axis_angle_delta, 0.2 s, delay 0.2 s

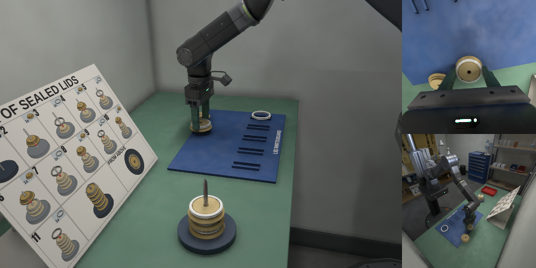R 711 -93 805, 1 0 -100, 8 100 0, 62. Base. Camera 386 800 1226, 31 -84 -44, -94 -33 -4

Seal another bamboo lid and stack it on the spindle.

position: 0.0 -0.1 1.1; rotation: 0.66 0.75 0.00 0.2; gripper: 5.2
base: 0.0 0.0 0.0
